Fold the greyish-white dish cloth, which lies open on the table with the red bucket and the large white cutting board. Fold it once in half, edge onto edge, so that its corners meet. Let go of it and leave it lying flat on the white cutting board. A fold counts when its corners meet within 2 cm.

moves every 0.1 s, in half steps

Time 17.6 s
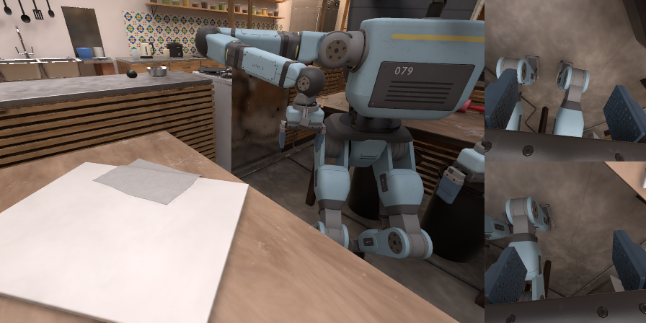C529 R545570405500600500400500505094e472505472 L629576353500600500400500505094e728540363

R500500500500500500460
R488504500500502500460
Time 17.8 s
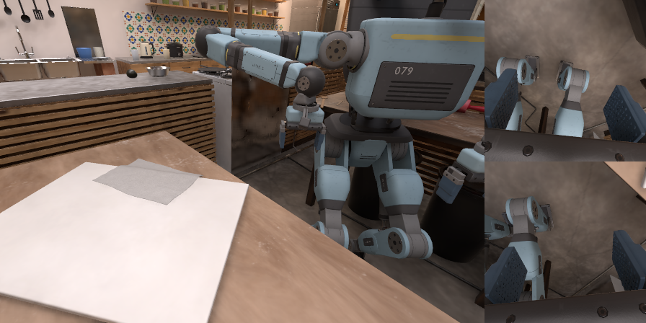C529 R544571405500600500400500506089e472505472 L629576353500600500400500506094e728540363

R467508500500504500460
R447510502500506500460
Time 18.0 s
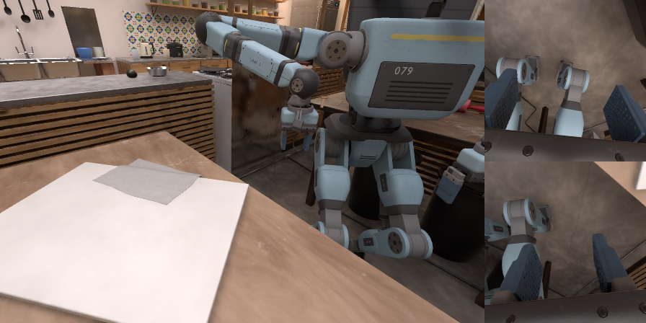C529 R540572405500600500400500507054e473495472 L629576353500600500400500506094e728540363

R434512501500508500476
R422514501500510500500
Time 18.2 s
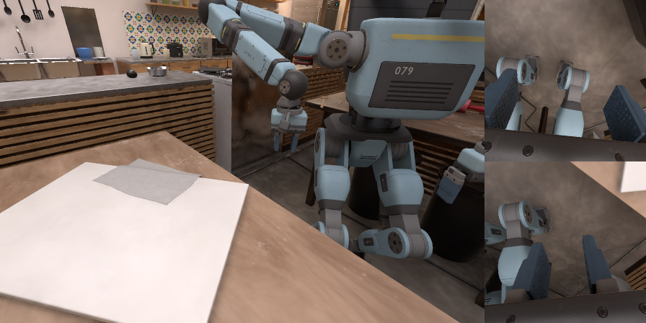C529 R532573406500600500401500511032e475482474 L629576353500600500400500505094e728540363

R412516501500510500500
R406518502500510500500
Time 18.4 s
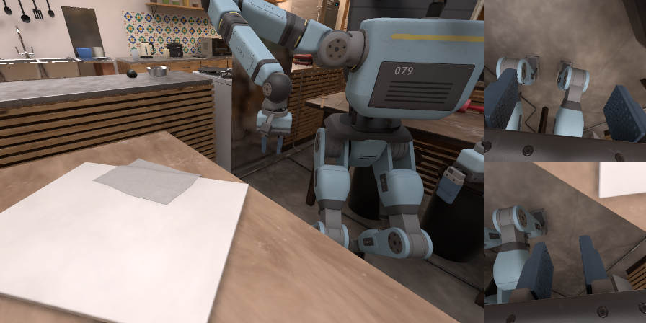C529 R524575406500600500401500514032e478474476 L629576353500600500400500505094e728540363

R406518502500512500500
R406518502500512500500
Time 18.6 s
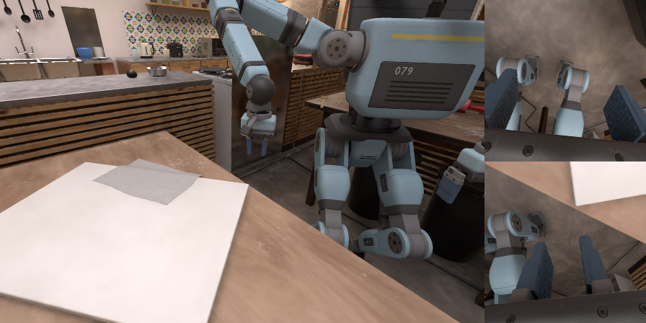C529 R511577406500600500402500520032e480469478 L629576353500600500400500505094e728540363

R406518502500510500500
R406520502500510502500
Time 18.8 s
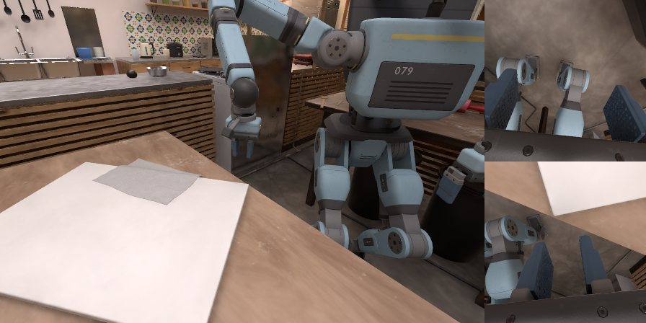C529 R500579407501600500403500523032e481467479 L629576353500600500400500505094e728540363

R408520502500512502500
R408520502500512500500
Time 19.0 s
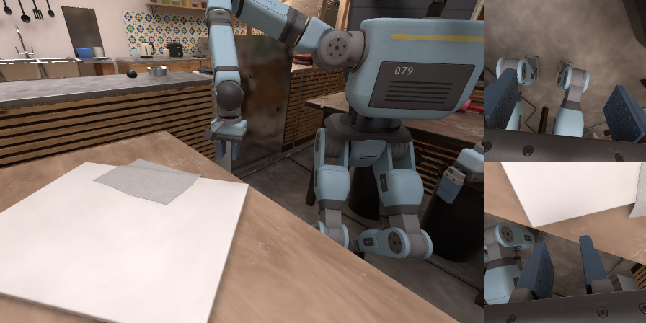C529 R490582407500600500404500528032e481467480 L629576353500600500400500505094e728540363

R408522500500510500500
R414532501500510502500
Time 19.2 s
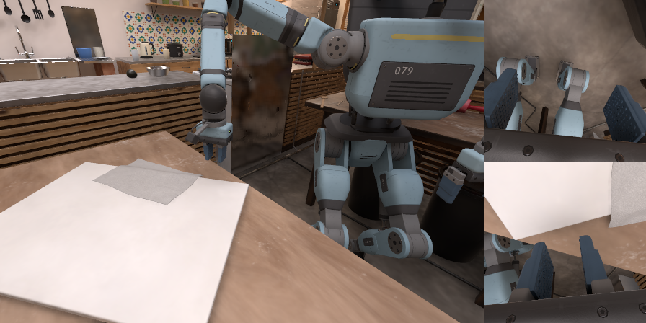C529 R479584407500600500405501532032e480469480 L629576353500600500400500505094e728540363

R426544502500510502500
R443550501500508500500
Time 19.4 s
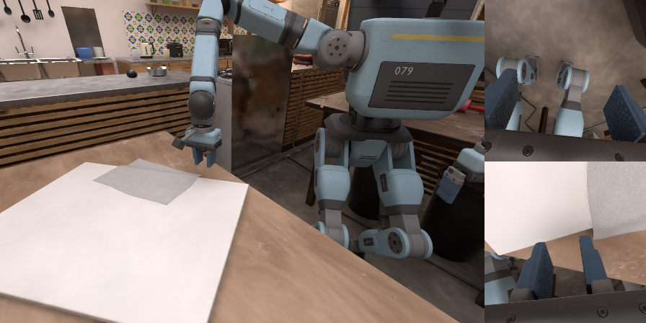C529 R472590407500600500406500535032e479473480 L629576353500600500400500505094e728540363

R455552501500506500500
R467544500500504502500
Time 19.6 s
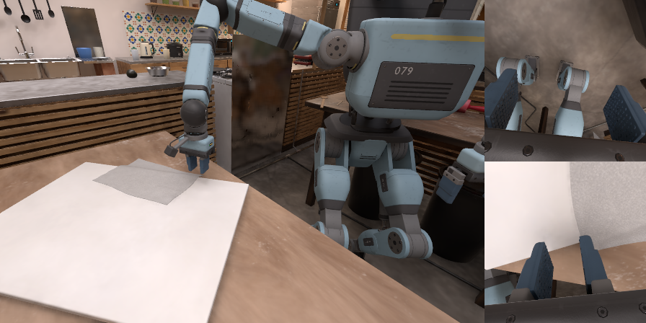C529 R468594408501600500407501537032e477478479 L629576353500600500400500505094e728540363

R478534500500504502500
R487522502
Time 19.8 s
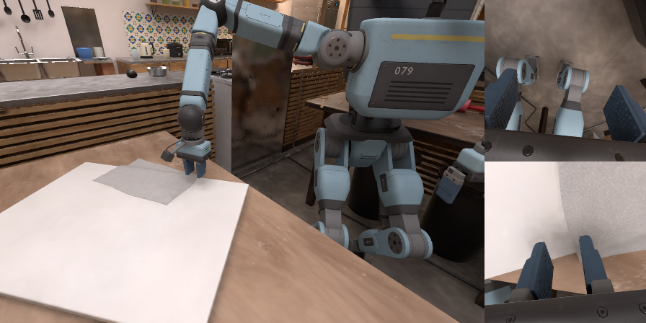C529 R465599408500600500408500538032e476481478 L629576353500600500400500505094e728540363

hold
hold
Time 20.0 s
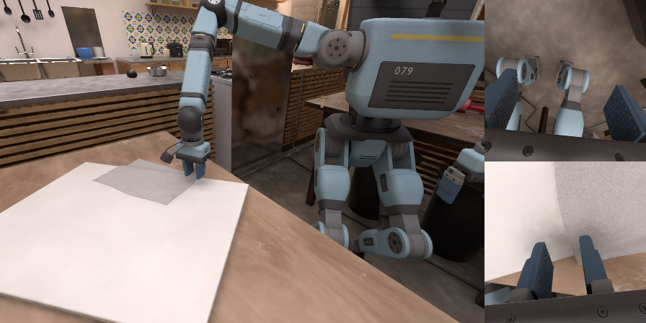C529 R465599408500600500408500538032e476482478 L629576353500600500400500505094e728540363

hold
hold
R498500500
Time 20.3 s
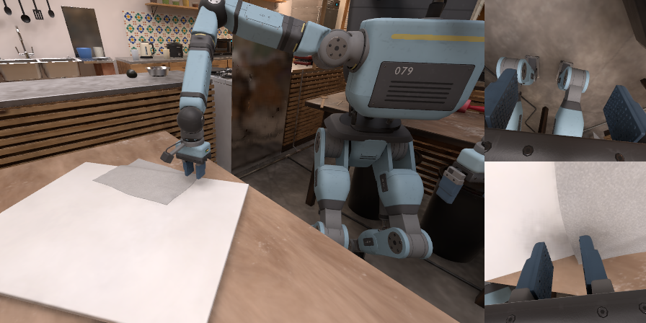C529 R465599408500600500408500538032e476482478 L629576353500600500400500505094e728540363

R496504497
R495506495
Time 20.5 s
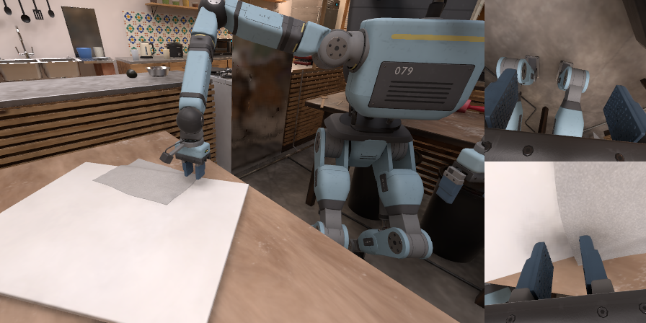C529 R464600407500600500408500538032e476482477 L629576353500600500400500505094e728540363

R495508495
R495508495
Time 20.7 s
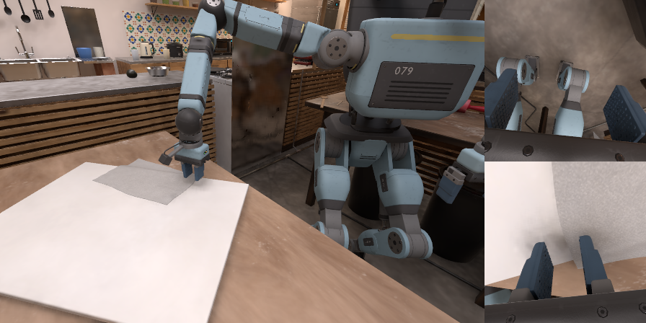C529 R464601407500600500408500538032e475484477 L629576353500600500400500505094e728540363

R495508495502500500500
R493506493
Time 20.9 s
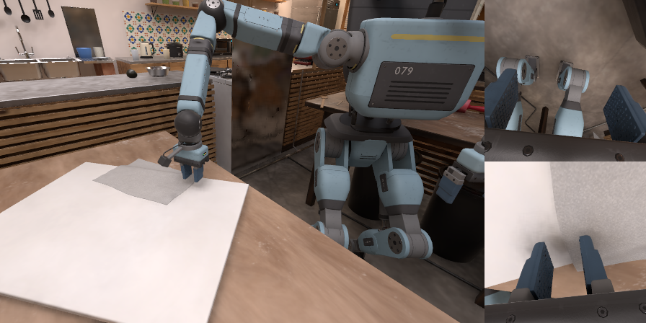C529 R463601406500600500408500538032e475485477 L629576353500600500400500505094e728540363

R493508493
R493508495
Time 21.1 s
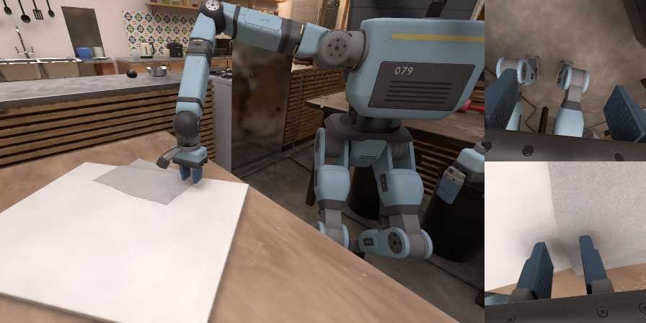C529 R462602405500600500408500538032e474487477 L629576353500600500400500505094e728540363

R495508495
R496508497
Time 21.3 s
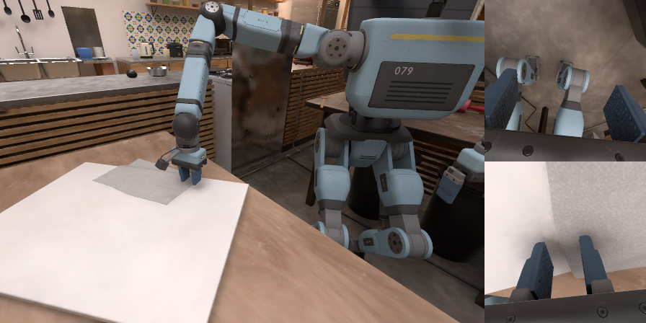C529 R462603405500600500408500538032e474488476 L629576353500600500400500505094e728540363

R498510500
R500512500
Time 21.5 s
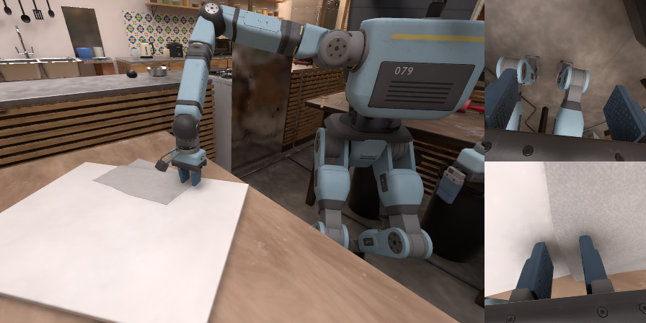C529 R461604405500600500408500538032e474489476 L629576353500600500400500505094e728540363

R502512500
R500510500
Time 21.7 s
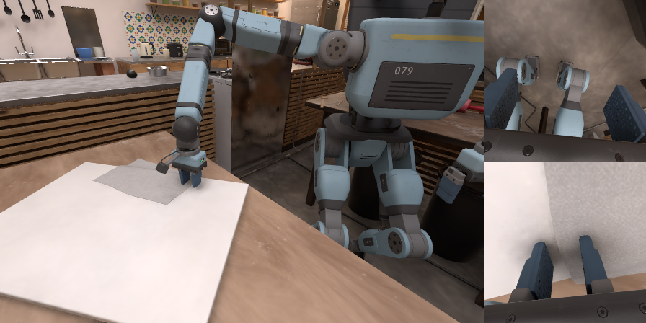C529 R462606405500600500408500538032e474490476 L629576353500600500400500505094e728540363

R500510500
R500500500
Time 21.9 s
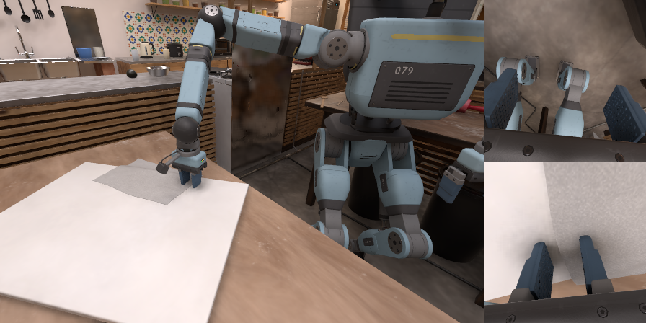C529 R462606405499600500408499538032e474491476 L629576353500600500400500505094e728540363

hold
hold
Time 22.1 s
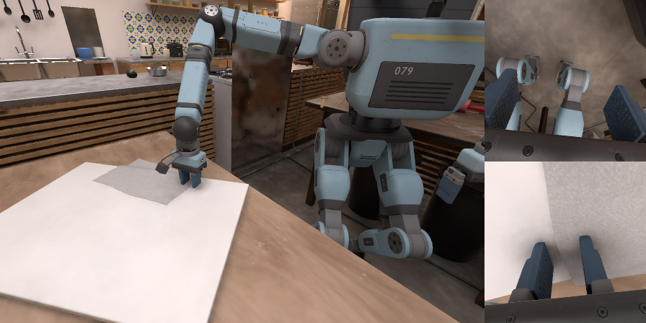C529 R461606405500600500408499538032e474490476 L629576353500600500400500505094e728540363

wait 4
R500504500
hold
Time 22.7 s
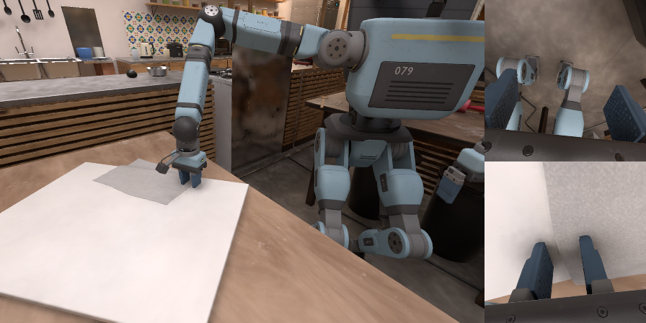C529 R462606405500600500408499538032e474491476 L629576353500600500400500505094e728540363

R500506500500500498500
R500506500500500498493
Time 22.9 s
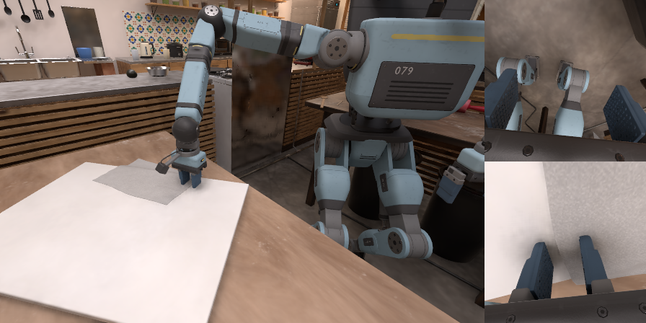C529 R462606405500600500408500538032e474491476 L629576353500600500400500505094e728540363

hold
R500504500
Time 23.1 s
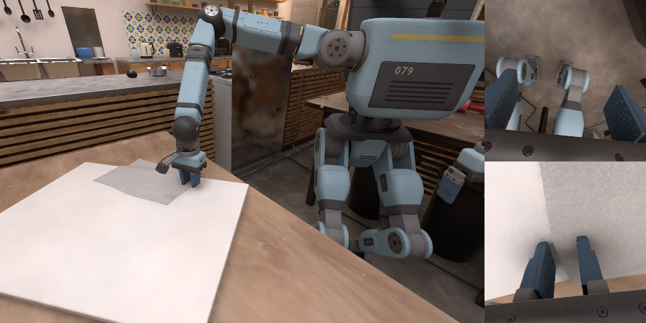C529 R461606405500600500408500538025e474491476 L629576353500600500400500505094e728540363

R500504500500500500493
hold
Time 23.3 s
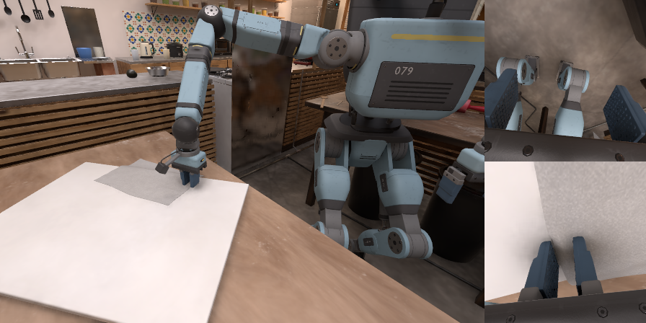C529 R461606405499600500408499538020e474491476 L629576353500600500400500505094e728540363

R502504500500500498493
hold
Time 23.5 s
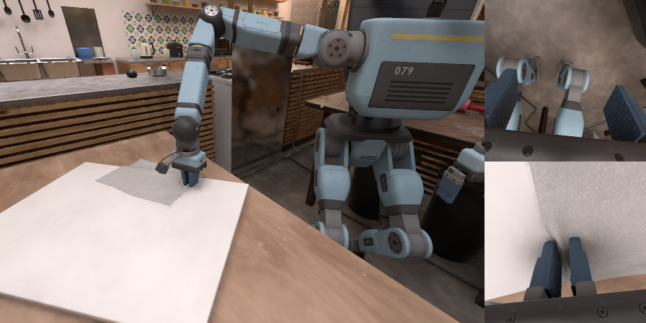C529 R461606405500600501408500538013e474491476 L629576353500600500400500505094e728540363

R500506500500500500495
hold
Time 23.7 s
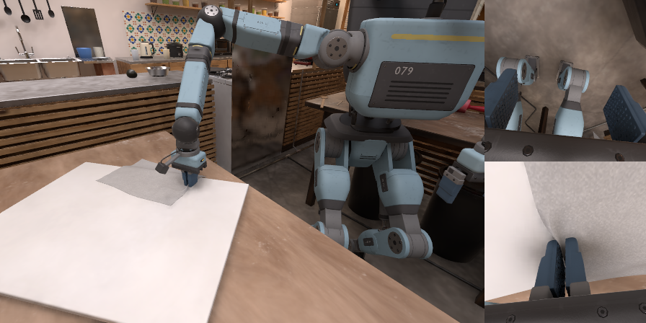C529 R461606405500600500408499539006e474491476 L629576353500600500400500505094e728540363

R502504500500500498497
hold
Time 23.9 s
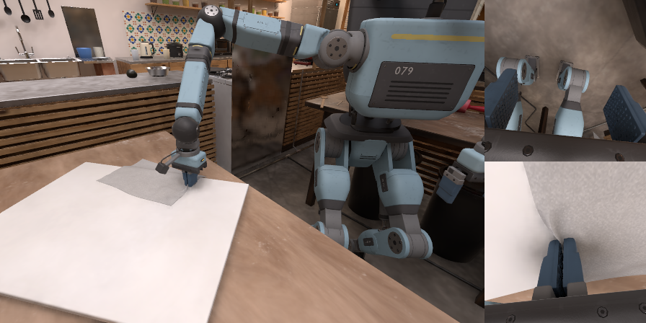C529 R462606405500600501408500539003e474491476 L629576353500600500400500505094e728540363

hold
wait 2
R503498486500506500500
